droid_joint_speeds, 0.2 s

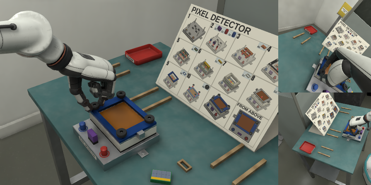R joints -4 -24 131 -30 45 17, 489 10 94, 0 0 -100, 97 -24 0, 6, tips 21 47 176, 22 86 177, 9 63 95, -14 59 84, -30 58 77. Torso joints 355. Base. Camera 68 -517 611, 61 52 -59, 64 -77 -2

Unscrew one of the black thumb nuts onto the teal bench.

[0.00, 0.00, 0.00, 0.00, 0.00, 0.00, 0.93, -0.003, -0.012, 0.001, 0.000, 0.013, 0.001, 0.000, 0.000, 0.000, 0.000, 0.000, 0.000, 0.000, 0.000, 0.000, 0.000, 0.000, 0.000, 0.00]
